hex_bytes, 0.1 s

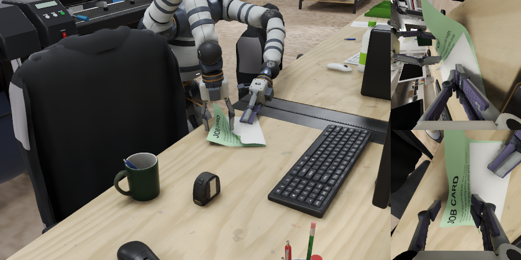R 49 557 1098, 10 100 -1, 100 -10 -2, 65. L 147 577 1170, -44 44 -78, 21 90 38, 0. Camera 594, -2 46 89, 100 4 0

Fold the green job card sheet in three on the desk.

7FE7FC802800800800AD97FF8007FF800800800FFF
